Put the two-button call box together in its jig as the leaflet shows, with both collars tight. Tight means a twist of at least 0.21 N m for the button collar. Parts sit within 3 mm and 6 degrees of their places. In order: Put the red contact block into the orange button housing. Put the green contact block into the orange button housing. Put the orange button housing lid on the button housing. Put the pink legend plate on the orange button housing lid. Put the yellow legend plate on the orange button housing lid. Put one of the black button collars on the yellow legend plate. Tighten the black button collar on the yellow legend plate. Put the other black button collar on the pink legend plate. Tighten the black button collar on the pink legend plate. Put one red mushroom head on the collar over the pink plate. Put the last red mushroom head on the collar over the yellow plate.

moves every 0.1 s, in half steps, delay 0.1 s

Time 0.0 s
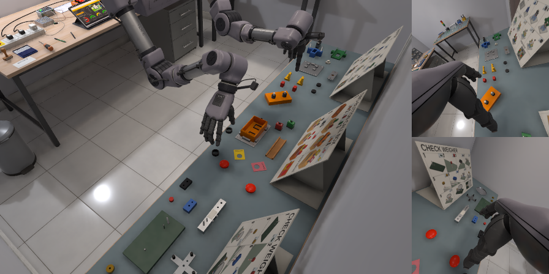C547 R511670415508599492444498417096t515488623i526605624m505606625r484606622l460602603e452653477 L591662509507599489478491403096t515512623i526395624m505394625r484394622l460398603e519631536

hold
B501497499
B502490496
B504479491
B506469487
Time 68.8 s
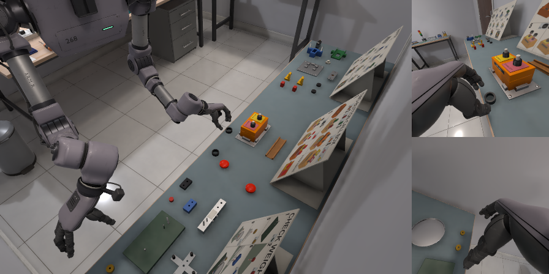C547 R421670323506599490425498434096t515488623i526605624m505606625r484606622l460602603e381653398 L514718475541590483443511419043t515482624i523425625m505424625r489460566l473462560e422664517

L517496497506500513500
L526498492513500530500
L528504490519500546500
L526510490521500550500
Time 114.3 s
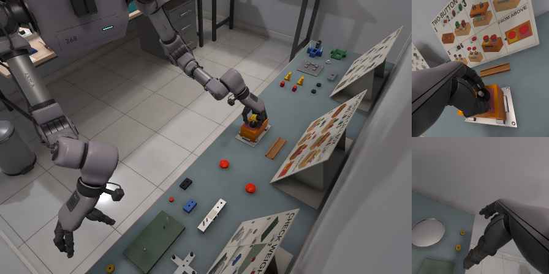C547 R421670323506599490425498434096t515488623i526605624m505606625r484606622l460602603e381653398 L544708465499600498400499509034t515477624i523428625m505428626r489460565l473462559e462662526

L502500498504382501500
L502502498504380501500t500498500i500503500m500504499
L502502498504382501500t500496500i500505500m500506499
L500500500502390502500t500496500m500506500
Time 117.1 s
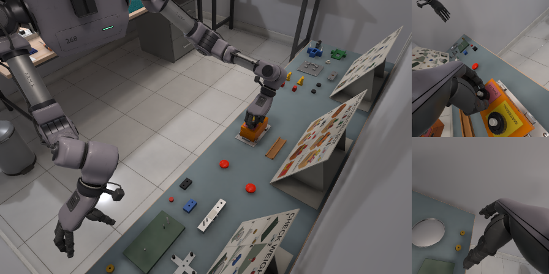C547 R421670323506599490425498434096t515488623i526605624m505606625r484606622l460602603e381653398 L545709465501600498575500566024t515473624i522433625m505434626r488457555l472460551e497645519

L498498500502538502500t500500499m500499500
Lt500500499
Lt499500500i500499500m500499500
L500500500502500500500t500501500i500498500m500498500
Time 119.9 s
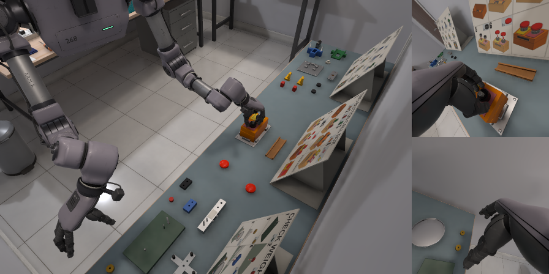C547 R421670323506599490425498434096t515488623i526605624m505606625r484606622l460602603e381653398 L545708465499600497413498450035t515478624i523428626m505428626r489460566l473462559e462664508

L502500498504386503500
L500500500504412503500t500497500i500502500m500502500
L500498500504448501500t501491498i500504499m500504498r500500499l500500499
L498500502502492500500t502485496i499507498m500508497r500500497l500500497
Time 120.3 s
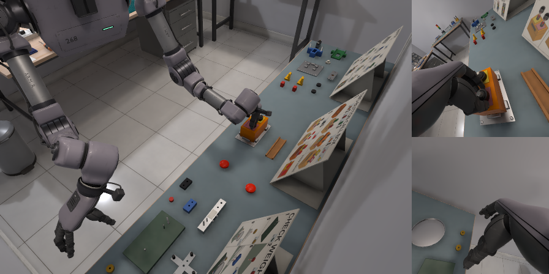C547 R422670323506599490425498434096t515488623i526605624m505606625r484606622l460602603e381653398 L545708465500600497471498404028t515475625i522432626m505432626r489460566l473462559e472660490

L498500500502532500500t502483495i499508497m500509496
L498500500500574500500t502483495i499510497m500510496r500500497
L498500500500602498500t501483495m500510496r500500497l500500498
L498500502500616498500t501480494i499512497m500512496l500500498
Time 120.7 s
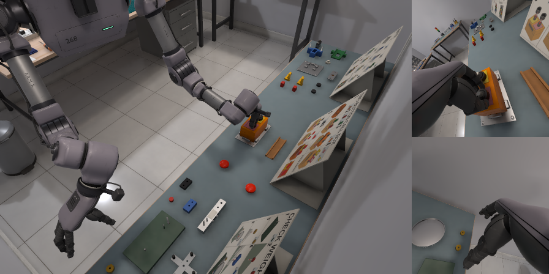C547 R422670323506599490425498434096t515488623i526605624m505606625r484606622l460602603e381653398 L545709464500600498454498411024t516472624i522433625m505433625r489460563l473462556e469661493

L498500502500620498500t501478493r500500497l500500498
L498500502498622498500r500500497l500499498
L498500502498620498500t500479494m500511496l500499498
L498500502498618498500t500481494i499510497m500510496r500499498l500499498
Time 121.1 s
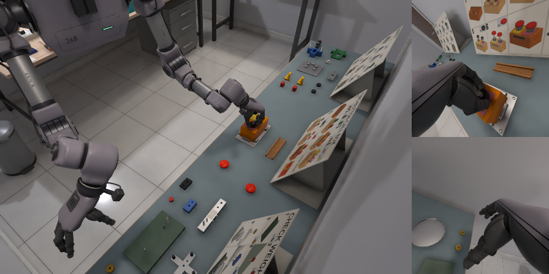C547 R421670323506599491425498434096t515488623i526605624m505606625r484606622l460602603e381653398 L545709464499600499403499475024t516473624i522434625m505433625r489460559l473462554e460664514

L498500502498618498500t500483495r500499498l500499498
L499500504498618498500t501484496i499509498m500509497
L499498504498616500500t501485496i499508498r500499499l500499499
L499500504498610500500m500508497
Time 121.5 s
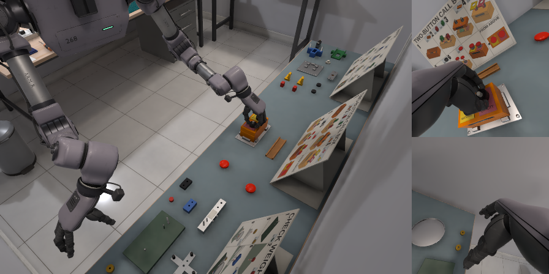C547 R421670323506599491425498434096t515488623i526605624m505606625r484606622l460602603e381653398 L544709465500600500418500557024t515473624i522434625m505433625r488459557l472461552e468656538

L502500502498608500500t501487496i499507498r500498499
L502500502498604500500
L502500502498602500500t500487497
L502498502498604500500t500483496i499508498m500509497
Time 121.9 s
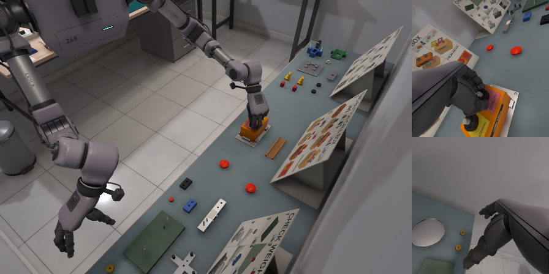C547 R421670323506599490425498434096t515488623i526605624m505606625r484606622l460602603e381653398 L544709465501600500481500598025t515473624i522434625m505433625r488457556l472460551e484644544

L502498502500612500500t501479494i499511497m500511496
L502500500500616500500
L502500498500618502500t501481494i499510497m500511496
L500498498500604502500t500490498i500505499m500506498
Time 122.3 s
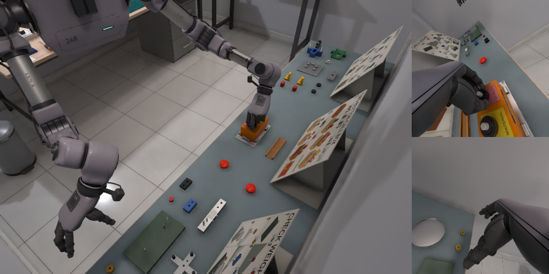C547 R421670323506599490425498434096t515488623i526605624m505606625r484606622l460602603e381653398 L545709466501600499556500583024t515472624i522434625m505433626r488457556l472460551e495644527

L500498498502576502500t500501500i500499500m500501500
Lm500499500
L500498498502494500500i500499500
L500498500502450500500t499500500i500499500m500499500
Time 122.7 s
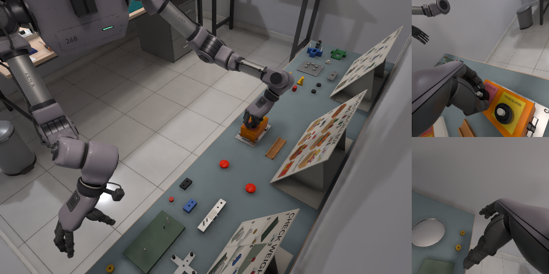C547 R421670323506599490425498434096t515488623i526605624m505606625r484606622l460602603e381653398 L545709465500600498591501542027t515474625i522433625m505433626r488457556l472460551e499644507

L500498502500412500500t499500500i500499500m500498500
L498496502500390502500t500503500i500496500m500496500
L496496501498384502500
L498496498498384502500
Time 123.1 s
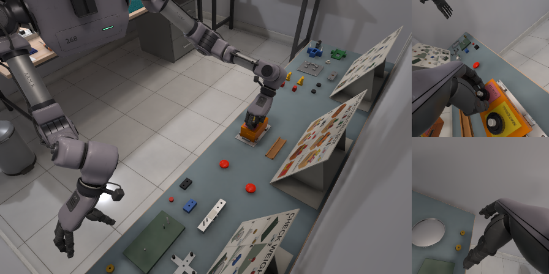C547 R421670323506599490425498434096t515488623i526605624m505606625r484606622l460602603e381653398 L545709465501600500565500576029t514475625i522431626m505431626r488457556l472460551e495644526

L498498498496390501500r500502504l500501503
L498500498496396501500m500501500r500503506l501502505
L498500498498396500500r500502508l501502506
L499500496498398500500i500501500l500501505
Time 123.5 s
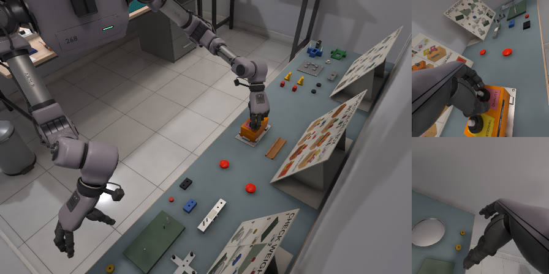C547 R422670323506599491425499434096t515488623i526605624m505606625r484606622l460602603e381653398 L545708465499600500480500598035t515478624i523428625m505428626r488459559l473461554e485643545

L499500496498392500500r500500504
L500500498500386498500l500500502
L500500498500380498500
L501500496500380500500r500500501
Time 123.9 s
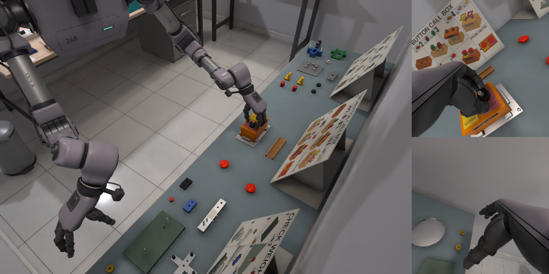C547 R422670324506599490425498434096t515488623i526605624m505606625r484606622l460602603e381653398 L544708465499600499418500557034t515478624i523429625m505429626r489460565l473462559e469655539

L502500498502382500500
L502498498504380501500
L502500498504380501500
L503502496504382501500t500498500i500502500m500503500
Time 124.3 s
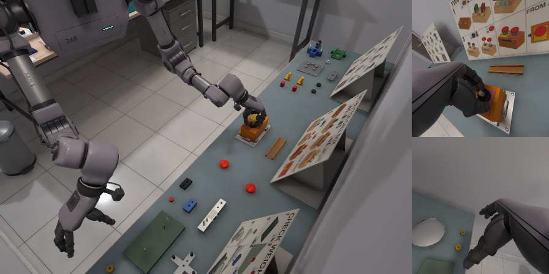C547 R421670323506599490425498434096t515488623i526605624m505606625r484606622l460602603e381653398 L545708465499600497403499474034t515478624i523429625m505429626r489460566l473462559e460664516

L502502498504384503500t500495500i500505500m500506500
L500502498502384502500t500495500i499505500m500506499
L500500500502408502500t500499500i500501500m500502499
L500500500504438503500t501488497i500505498m500507497r500500499l500500499
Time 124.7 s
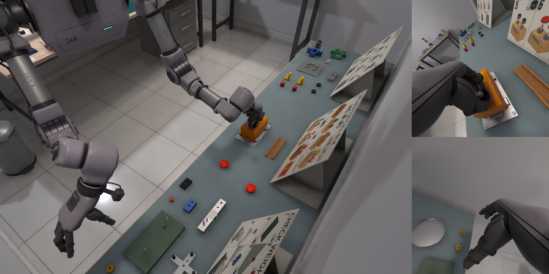C547 R421670323506599490425498434096t515488623i526605624m505606625r484606622l460602603e381653398 L545709465500600497455497411028t515475625i522432626m505432626r489460566l473462559e469661494

L498500502504466503500t503476492i499511496m500512495r500500497l500500497
Lt504470489i499515495m500514494
Lt504472490r500500497
L500498500t504472490i499515496m500514495r500500497l500500498
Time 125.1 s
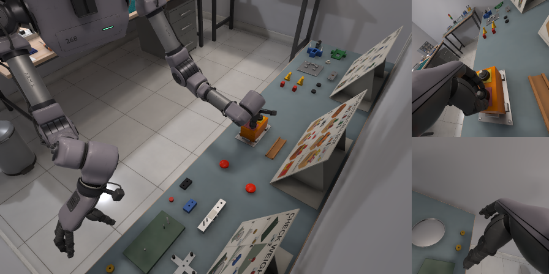C547 R422670323506599490425498434096t515488623i526605624m505606625r484606622l460602603e381653398 L545709465500600498483499402024t514472624i522433625m505434625r489460564l473462557e474658488

Lt503473490l500500498
Lt503475491i499514496m500513495r500500497l500500498
L500500500500508500500t503479493i499511497m500510496r500499497l500499498
L500500500500524500500t503482495i499509498m500509497l500499498
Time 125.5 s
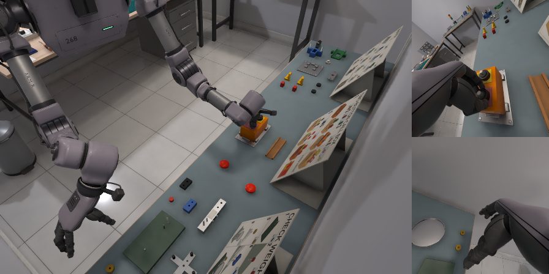C547 R421670323506599490425498434096t515488623i526605624m505606625r484606622l460602603e381653398 L545709465500600499482499402024t514472624i522433625m505434625r489460561l473462555e474658488

L500500500498552498500t502484495m500508497r500499497l500499498
L500500500498584498500t501485496i499508498l500499498
L498500500500608498500t500487497m500507498r500499498
L498500500500618498500m500506498l500499499
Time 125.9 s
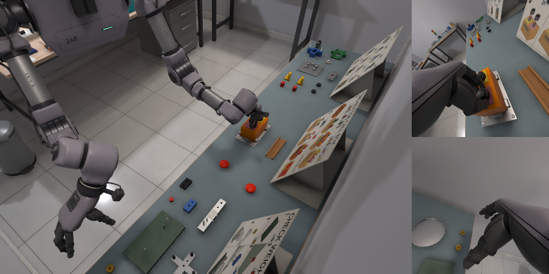C547 R421670323506599490425498434096t515488623i526605624m505606625r484606622l460602603e381653398 L545709465500600498458498409024t516472624i522433625m505434625r488459557l473461553e468662494

L500500500498618498500t500486496r500499499l500499499
L498500500498620498500t500487496
L498500502498620498500
L498500502498618498500t500486496m500507497
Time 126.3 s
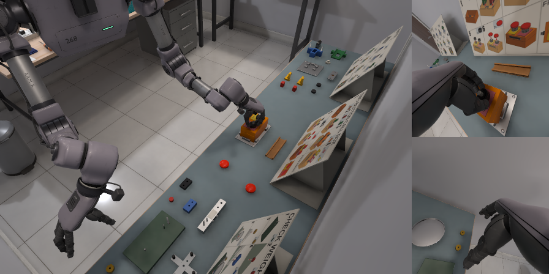C547 R421670323506599491425498434096t515488623i526605624m505606625r484606622l460602603e381653398 L545709465500600500402499482024t515473624i522433625m505434625r488457556l472460551e460664516

L498500500498618500500t501483495i499510497m500509497
L498500500498618500500t501481494i499511497m500510496
L500498502496614501500t502480494
L500498502496610501500
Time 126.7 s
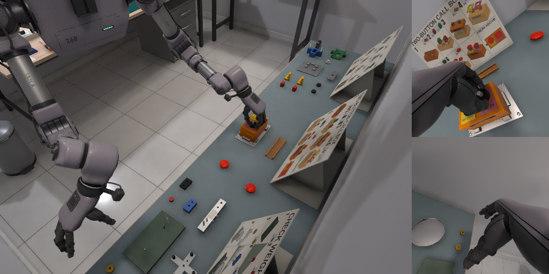C547 R422670324506599491425498434096t515488623i526605624m505606625r484606622l460602603e381653398 L544709465500600500421500561024t514473624i522433625m505434625r488457556l472460551e469655538

L500500502498604502500
L500500500498604500500
L500500500500604502500
L500498502500610502500
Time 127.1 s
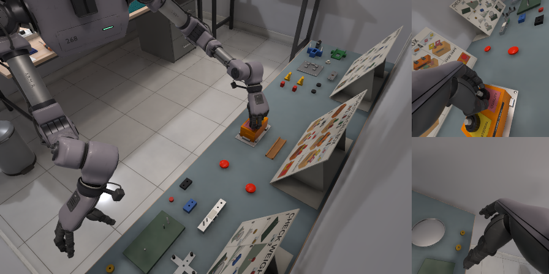C547 R422670323506599490425498434096t515488623i526605624m505606625r484606622l460602603e381653398 L544709465501600500487501599024t515472624i522433625m505434625r488457556l472460551e485644544

L500498500500616502500
L500500500500618502500
L500500500500614502500t501484496i499509498m500508498
L498498500502592502500t500494499i500503499m500503499
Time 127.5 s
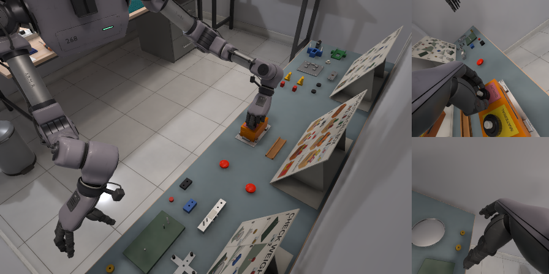C547 R422670323506599490425498434096t515488623i526605624m505606625r484606622l460602603e381653398 L545709465501600498564500577024t515472624i522433625m505434625r488457556l472460551e495645524

L498498500502562502500t500501500i500499500m500499500
L498498500502516502500
L498498500502476502500i500499500m500499500
L500498502502432500500t500500499i500499500m500499500
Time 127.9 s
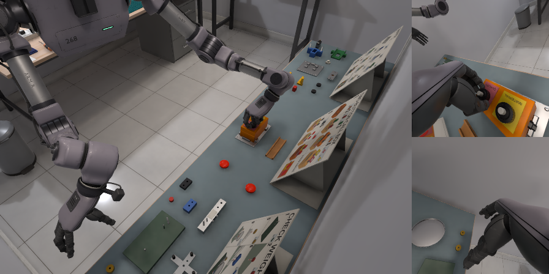C547 R422670323506599490425498434096t515488623i526605624m505606625r484606622l460602603e381653398 L545709465500600497591501542027t515475624i522432625m505433625r488457556l472460551e499645508

L500496502502400502500t500502500i500497500m500497500
L498496502499386504500i500497500m500497500
L496496499497382504500t500502500m500498499
L496498497498384502500r500500501
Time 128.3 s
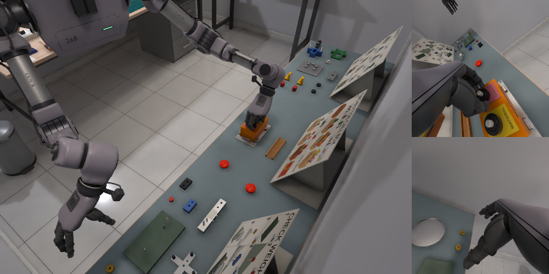C547 R421670324506599491425498434096t515488623i526605624m505606625r484606622l460602603e381653398 L545708465500600500550500587032t515476624i523429625m505430626r488457556l472460551e494644529

L496498497498394502500m500499500r500502505l500501504
L498498498496396501500r500503506l501503505
L498498498496398499500t500501501r500502507l501502506
L498500498498392500500r500501506l500501505
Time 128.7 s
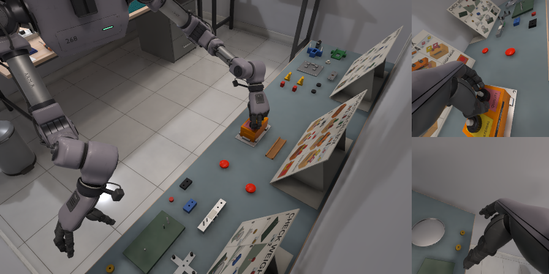C547 R421670323506599491425498434096t515488623i526605624m505606625r484606622l460602603e381653398 L544708465499600500475500597034t515477624i523428625m505429625r489459560l473461554e484644545

L499500496500388500500r500500504
L501500496500382500500l500500502
L503500496500380500500
L502500498500380500500
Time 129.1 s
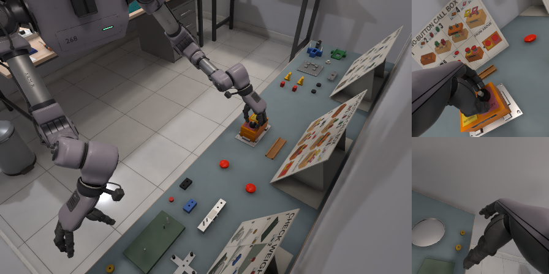C547 R421670323506599490425498434096t515488623i526605624m505606625r484606622l460602603e381653398 L544708465499600498413500550035t515478625i523428625m505428625r489460565l473462559e467656537

L502500498502380500500
L500502498504380501500
L501502496504378503500r500500501
L502502498502378502500t500496500i500503500m500503500
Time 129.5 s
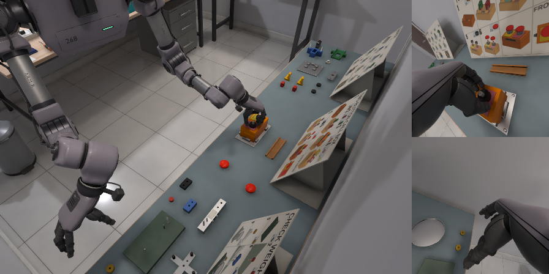C547 R421670323506599490425498434096t515488623i526605624m505606625r484606622l460602603e381653398 L545708465499600498405499468035t515478625i523428625m505428625r489460565l473462559e461664514

L502502498502380502500t500494500i500505500m500505500
L500502500504394503500t500494500i500505500m500505500
L500500500504420503500t501497499i500501500m500501500
L500498500504454501500t502487497i500505499m500505498r500500498l500500499
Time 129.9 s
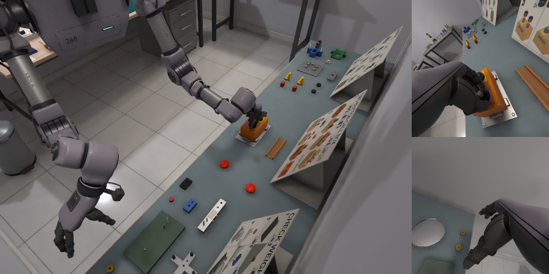C547 R421670323506599490425498434096t515488623i526605624m505606625r484606622l460602603e381653398 L545709465500600497452497412028t514475625i522431626m505432625r489460566l473462559e470661493

L500498500502498500500t503477493i499510497m500510496r500500497l500500497
L498500500500540500500t503474491i499512496m500512495
L498500502500580500500i499514496m500514495r500500497
L498500502500606498500t502477492m500513495r500500497l500500498
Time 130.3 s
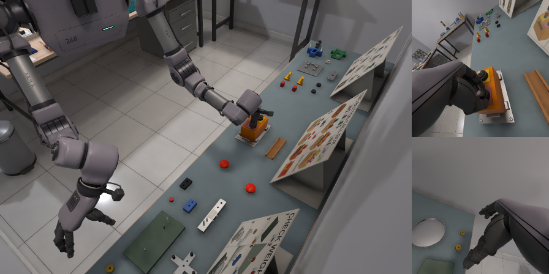C547 R421670323506599490425498434096t515488623i526605624m505606625r484606622l460602603e381653398 L545709464500600498466498406024t515471624i522432625m505432625r489460564l473462557e471660491

L500500502500618498500l500500498
L500500500501620496500t502478493i499512497m500512496r500500497l500500498
L500500500498620498500t501480493i499511497m500511496l500499498
L500500502498616498500t501481494i499510497m500510496r500499497l500499498
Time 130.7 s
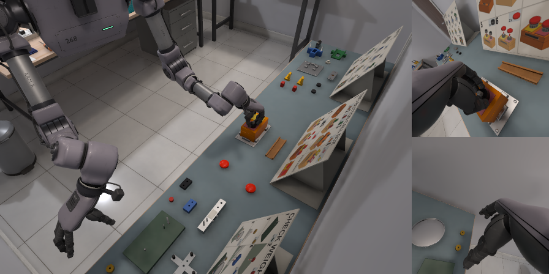C547 R421670323506599491425498434096t515488623i526605624m505606625r484606622l460602603e381653398 L545709465499600499409499460024t515471624i522433625m505433625r489460561l473462554e461665510

L500500502498620498500t501483495m500509497l500499498
L498500502498620498500i499509498r500499498l500499498
L498498500498620500500t502483495r500499498
L500500500496616499500l500499499
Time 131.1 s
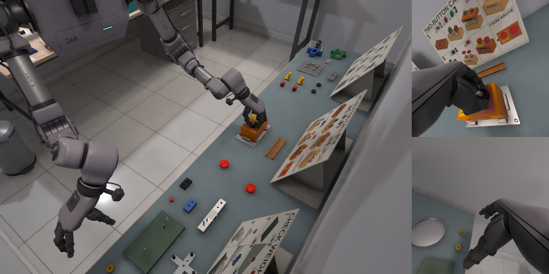C547 R421670323506599491425498434096t515488623i526605624m505606625r484606622l460602603e381653398 L544709465500600500405500532024t514472624i522433625m505433625r488459558l473461552e465659533

L500500502496612499500t502484496r500499499l500499499
L500500502498606500500i499508498r500499499
L500500500500604502500t501485496m500508497
L502500500500604502500t501485496r500499500
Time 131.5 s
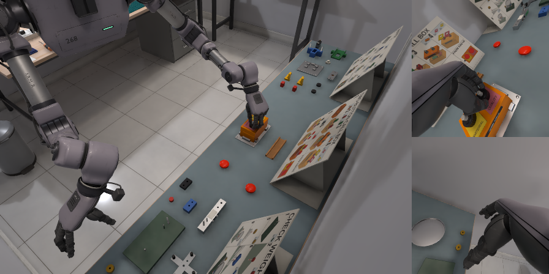C547 R422670323506599490425498434096t515488623i526605624m505606625r484606622l460602603e381653398 L544709465501600500468501595024t515472624i522433625m505433625r488458556l472460551e481646545

L502500500498610502500t501486496i499507498
L500500500498618502500
L500500500500618502500
L500500500500618500500t501487497m500507498
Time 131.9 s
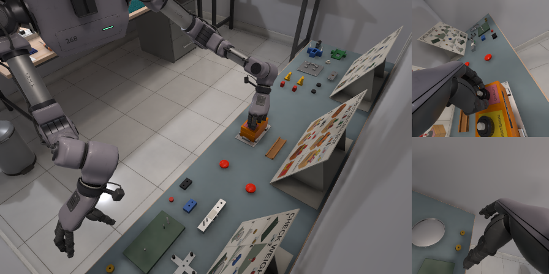C547 R422670323506599490425498434096t515488623i526605624m505606625r484606622l460602603e381653398 L545709465501600499544500590024t515472624i522433625m505433625r488457556l472460551e493644531

L498498498500596500500t500495499i500503499m500503499
L498498498502564502500t500501500i500499500m500499500
L498498500504522503500
L498496500502482502500i500499500m500499500
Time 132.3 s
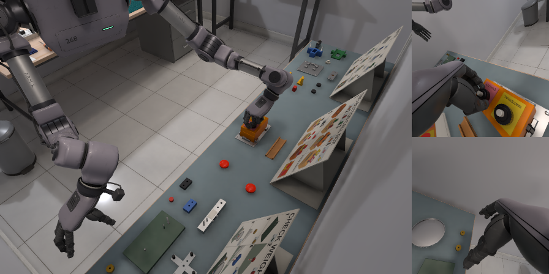C547 R422670323506599490425498434096t515488623i526605624m505606625r484606622l460602603e381653398 L545709465501600497590501543026t515473624i522432625m505432625r488457556l472460551e499645509

L498496502502444502500t499500500i500499500m500499500
L500496502500420502500t500501500i500497500m500497500
L498498500500410502500t500503500i500497500
L498498500500404502500
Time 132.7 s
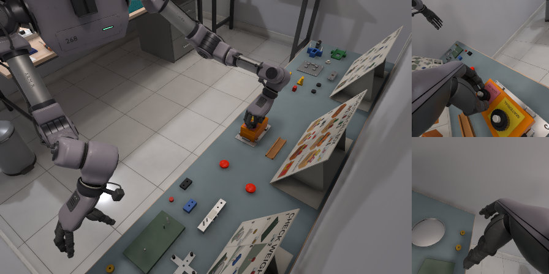C547 R421670323506599490425498434096t515488623i526605624m505606625r484606622l460602603e381653398 L545708465500600499572500569030t514475625i523430625m505430625r488457556l472460551e497645519

L496500499498404502500r500501503l500501503
L498500500498406502500r500501505l501502505
L498502500498404502500r500501505l501502506
L498504498498406500500t501498500i500501500m500501500r500502508l500501506
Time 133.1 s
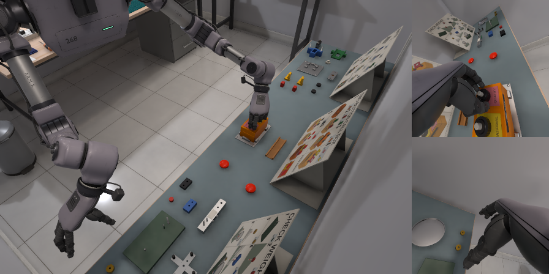C547 R422670323506599491425498434096t515488623i526605624m505606625r484606622l460602603e381653398 L544708465500600500521500598034t514477624i523428625m505429625r488457557l472461552e490643540

L499504496496420499500t501495500i500504500m500505500
L499502496496442499500t501494500i500505500l500500503
L502502498498466500500t500495500i500505500m500505500
Lt500500499i500505500m500500499
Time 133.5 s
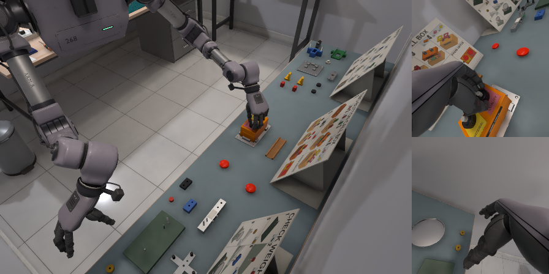C547 R421670323506599490425498434096t515488623i526605624m505606625r484606622l460602603e381653398 L544709465499600498458501591028t515474625i522431625m505431626r489460566l473462559e480647545

Lt500498499i500501500m500501499
Lt501487497i500505499m500506498r500500499l500500499
Lt503473492i499511497m500513496r500500497l500500497
Lt503472491i499512496
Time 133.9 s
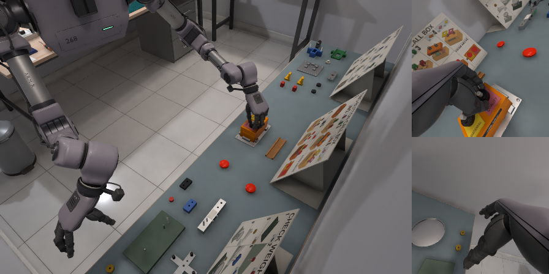C547 R421670323506599490425498434096t515488623i526605624m505606625r484606622l460602603e381653398 L544709465500600498453502588026t515474624i522433626m505432625r489460566l473462560e478648545

Lt503473490i499513495m500513495r500500497
L500502500500508498500t503472490i499514496m500514495r500500497l500500498
L500500500500518498500i499514496l500500498
L500500500500534500500t503470488i499515495m500515494r500500497l500500498
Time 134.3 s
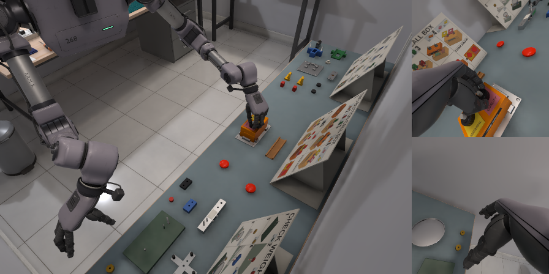C547 R421670323506599490425498434096t515488623i526605624m505606625r484606622l460602603e381653398 L544709465500600498454502589023t515472624i522434625m505433625r489460562l473462557e478647545

L500502500500550500500t503468487i499516494m500516493r500500497l500500498
L502502500502558500500t504466486i499517494m500517493l500499498
L500502500500558500500t504465485i499518494m500518493r500499497l500499498
L500502500500552500500l500499498
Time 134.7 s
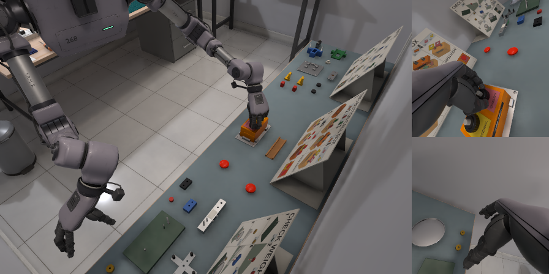C547 R422670324506599490425498434096t515488623i526605624m505606625r484606622l460602603e381653398 L544709465500600499484501599023t515472624i522434625m505433625r489460559l473462554e485644544

L500502500500548500500l500499498
L500502500500544500500r500499499
L500502500500540500500
L500502500500536500500
